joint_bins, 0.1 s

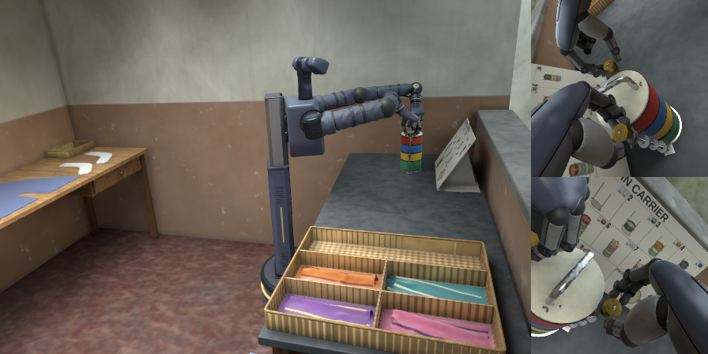R joints 101 3 -96 79 65 -89 93, 598 54 1008, -1 0 -100, 95 -30 -1, 24, tips 17 28 124, 25 66 126, 6 67 125, -10 42 56, -22 42 51. L joints 95 20 -94 31 132 -94 -91, 652 185 1006, 0 0 -100, 24 97 0, 16, tips 14 -30 124, 23 -60 125, 5 -63 125, -10 -43 56, -22 -42 51. Torso joints 656. Base. Camera -105 -2141 1630, -4 94 -34, 100 1 -8

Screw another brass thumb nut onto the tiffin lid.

128 128 128 128 128 128 128 107 128 126 128 127 129 128 128 129 128 128 127 131 129 126 130 128 128 128 128 128 128 128 3 128 128 128 128 128 128 128 128 128 128 128 128 128 128 128 128 128 128 128
